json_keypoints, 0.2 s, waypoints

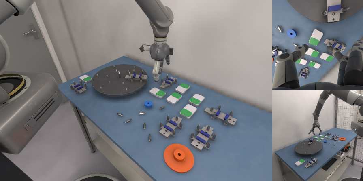R 558 -361 130, 0 0 -100, 98 -18 0, 61, tips 0 -43 176, 30 119 162, 0 41 178, -30 124 157. Base. Camera -147 -376 556, 78 16 -61, 17 -98 -5
{"arm": {"points": [558.4, -360.2, 250.2, 518.5, -353.7, 130.2, 598.2, -367.9, 130.2], "thumb": [0.0, -43.2, 175.6], "index": [30.3, 118.8, 162.1], "middle": [0.0, 41.1, 178.0], "ring": [-30.3, 124.2, 157.4]}, "base": [0.0, 0.0, 0.000]}

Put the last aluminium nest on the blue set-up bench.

{"arm": {"points": [582.0, -314.2, 250.5, 542.1, -307.6, 130.5, 621.9, -321.3, 130.5], "thumb": [0.0, -42.6, 175.7], "index": [30.3, 122.7, 158.4], "ring": [-30.3, 124.6, 156.9]}}
